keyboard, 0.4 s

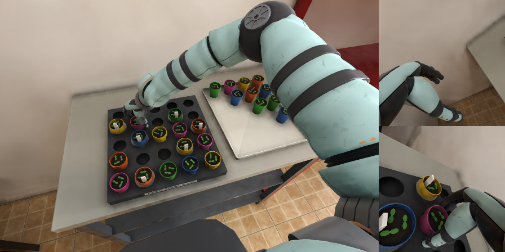R -174 493 401, 0 100 0, -87 0 49, 68, tips 12 -1 105, 18 79 106, 3 79 105. L -453 290 191, 0 100 0, 54 0 -84, 68, tips 13 1 105, 18 -80 106, 3 -80 106. Base. Head -18 48. Camera 553, 2 79 61, 100 -3 0

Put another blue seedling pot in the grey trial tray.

R> d2 r34
